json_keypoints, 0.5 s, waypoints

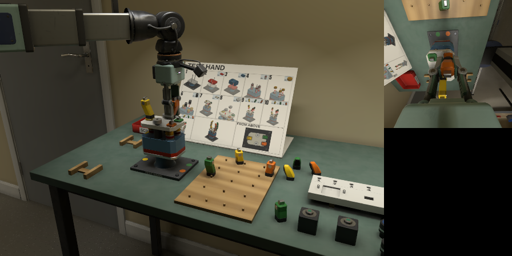R 551 -388 190, 0 0 -100, -100 -2 0, 21. Base. Camera -176 -850 456, 82 45 -35, 47 -88 -2
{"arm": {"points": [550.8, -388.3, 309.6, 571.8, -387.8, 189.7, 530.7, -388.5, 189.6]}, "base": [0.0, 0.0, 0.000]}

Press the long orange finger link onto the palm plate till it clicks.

{"arm": {"points": [550.9, -389.0, 295.3, 561.4, -388.7, 175.4, 541.4, -389.1, 175.3]}, "base": [0.0, 0.1, 0.000]}
